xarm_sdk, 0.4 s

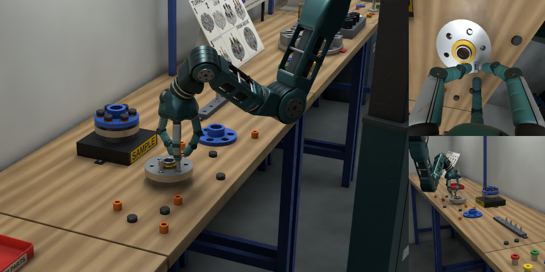R 290 349 89, 0 0 -100, -100 -5 0, 23, tips 0 -19 152, 17 10 153, -18 10 152. Base. Camera -645 1514 760, 55 -74 -39, -80 -60 1
arm.set_servo_cartesian([289.5, 349.2, 89.3, 179.9, 0.1, -87.3])
arm.set_gripper_position(131)
arm.move_thumb(0.0, -19.4, 152.2)
arm.move_index(16.7, 9.6, 152.5)
arm.move_middle(-17.7, 10.2, 152.2)
base.move(0.0, 0.0, 0.0)

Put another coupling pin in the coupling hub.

arm.set_servo_cartesian([332.0, 296.6, 132.9, 180.0, 0.2, -92.7])
arm.set_gripper_position(153)
arm.move_thumb(0.0, -21.4, 152.2)
arm.move_index(18.7, 11.1, 152.5)
arm.move_middle(-18.6, 11.2, 152.4)
